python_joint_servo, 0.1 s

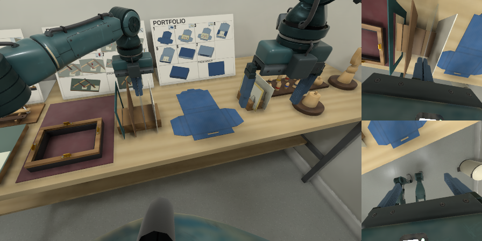R joints -33 133 45 114 -56 79 -132, 392 -234 256, 0 0 -100, 0 -100 0, 110. L joints 92 9 -89 49 91 -93 48, 602 83 153, 0 0 -100, 15 -99 0, 1. Torso joints 341. Base. Camera 111 -8 489, 71 -7 -70, -10 -99 0
right.servo_j([-0.577, 2.325, 0.778, 1.988, -0.986, 1.373, -2.295])
right.gripper.move(0.110)
left.servo_j([1.613, 0.164, -1.549, 0.861, 1.582, -1.619, 0.844])
left.gripper.move(0.001)
torso.move(0.341)
base.move(0.000, 0.000, 0.000)

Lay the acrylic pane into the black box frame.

left.servo_j([1.668, 0.153, -1.518, 0.839, 1.595, -1.686, 0.835])
left.gripper.move(0.000)
